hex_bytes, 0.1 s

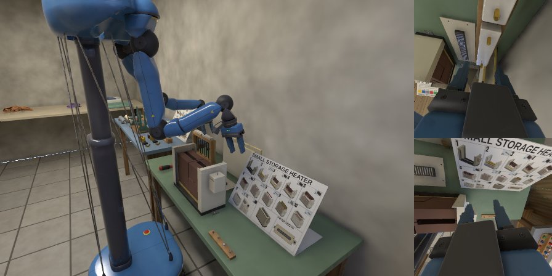R 142 375 934, 29 96 -2, 71 -23 -66, 47. L 16 472 1524, 29 82 -49, 86 0 51, 60. Base. Camera 708, 0 32 95, 100 0 0

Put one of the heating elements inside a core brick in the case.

8008008008008008008088507F48078127EA7F35D1800800800
